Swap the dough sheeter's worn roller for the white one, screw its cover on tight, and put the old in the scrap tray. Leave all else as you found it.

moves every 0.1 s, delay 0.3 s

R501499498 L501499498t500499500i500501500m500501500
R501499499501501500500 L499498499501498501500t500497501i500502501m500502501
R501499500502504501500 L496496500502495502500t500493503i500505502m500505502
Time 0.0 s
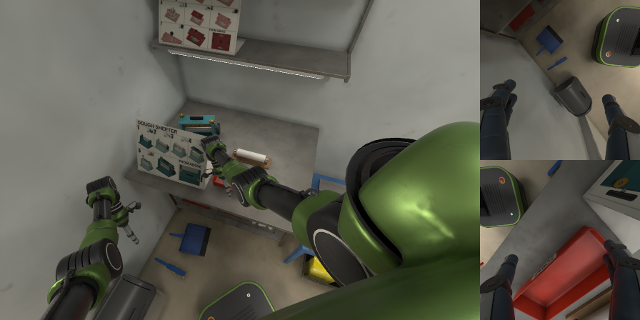C552 R483716380500600500451500587126t500425646i512574647m488574647e515629324 L386715326501600499549499413126t500575645i512426647m488426647e419629270 E470552

R502500501503507501500 L491494502503490504500t500496501i500503501m500503501
R504501502505511502500 L487491502505485505500t500488504i500510503m500510503
R505501502505514502500 L485489502506482506500t500500498i500502499m500502499
R506501502506515502500 L484487501506480506500t500502499i500498499m500498499
R506500501506516502500 L484486500506480506500t500493501i500505501m500505501
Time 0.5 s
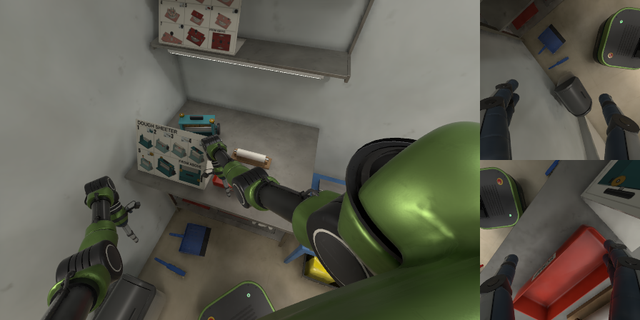C552 R483716381499600502455498589126t500425646i512574647m488574647e516631323 L384714327498600501555502417122t500569647i512430648m488430648e418631268 E470552

R506500501505516502500 L485486498506480505500t500500498i500500498m500500498
R505500500505516503500 L486485497506481505500t500500498i500501499m500501499
R505499500504515503500 L487484496505480504500t500502497i500499498m500499498
R506498498504515502500 L488483495505480504500t500498499i500503499m500503499
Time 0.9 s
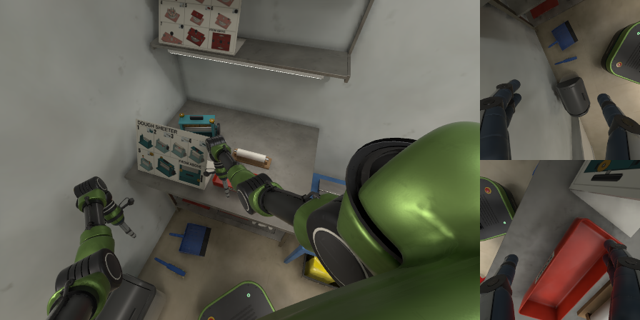C552 R485717382498600509472491596126t500425646i512574647m488574647e520636319 L379710328490599507572512432113t500564648i512434649m488434649e419635263 E470552

R507497498503515502500 L489482494505480503500t500496500
R507497497503515503500 L489481492506480502500t500495500i500504500m500504500
R507497497503515503500 L491480491506479502500t500495501i500503501m500503501
R507496496503516503500 L492478489506478501500t500484502i500512502m500512502
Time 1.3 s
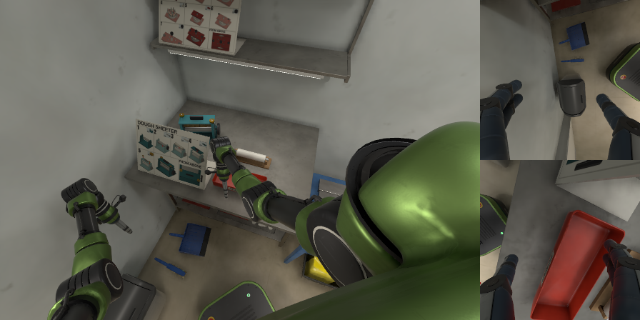C552 R486716382498599514490486598126t500425646i512574647m488574647e524640315 L374705327483598510585520452111t500564645i512436647m488436647e419638258 E470552

R508495495502516503500 L494478488505478501500t500497500i500503500m500503500
R508494494502516503500 L495477487505479500500t500498499i500502499m500502499
R508494493501516503500 L497477486505479499500i500501499m500501499
R507494492501516503500 L498476485506480498500t500498499
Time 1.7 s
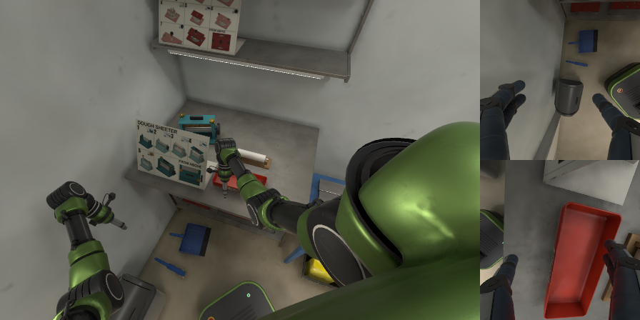C552 R488715382498598518509482598126t500425646i512574647m488574647e528644310 L370698324478597512594524476093t500554647i512444648m488444648e420642252 E470552

R507493492501516504500 L499476484506480498500t500497500i500504500m500504500
R507492491500515504500 L501475482505480498500t500496500i500504500m500504500
R507491490500515504500 L503474481505480497500t500496500i500504500m500504500
R507490489499516504500 L506474480505480496500t500496500i500504500m500504500
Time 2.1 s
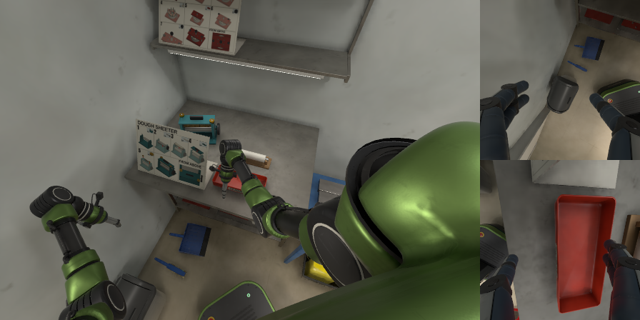C552 R491713380498598520528482594126t500425646i512574647m488574647e531647305 L369690319477596512597523501091t500554646i512445647m488445647e422645246 E470552

R507490488499516504500 L507473480506480495500t500496500i500504500m500504500
R507489487499516505500 L510472479506480494500t500496500i500504500m500504500
R507489486498515505500 L511470478506480494500t500496500i500504500m500504500
R507488485498515505500 L515469477505481493500t500496500i500504500m500504500
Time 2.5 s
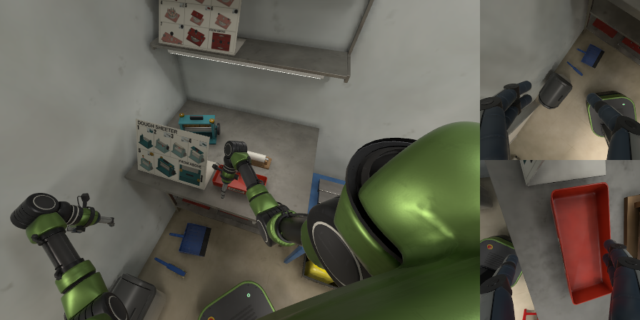C552 R493711377497598520546484587126t500425646i512574647m488574647e535650299 L370681313477597513595519526082t500549646i512450647m488450647e425648241 E470552

R506487484497515505500 L517469475505481492500t500496500i500505500m500505500
R506487483497515505500 L520468475506481492500t500496500i500505500m500505500
R505486483497515505500 L523468474506481491500t500496500i500505500m500505500
R505487484497513505500 L523470476505484491500t500495500
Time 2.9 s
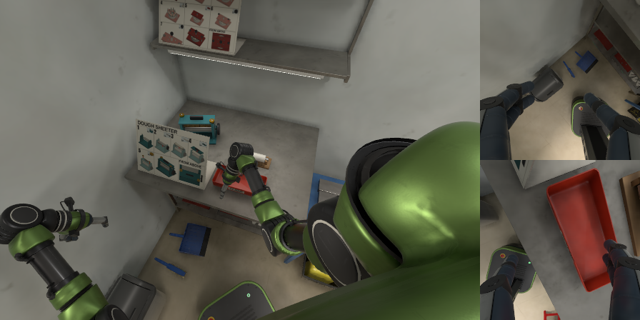C552 R495707373495598519562488578126t500425646i512574647m488574647e538652293 L374671306481597514587510548073t500545646i512455647m488455647e428651235 E470552

R504489486497511504500 L521475479504487492500t500488498i500509499m500509499
R503492491498507503500 L515483485503492494500t500499500i500501500m500501500
Lt500503500i500499500
Li500498500m500498500
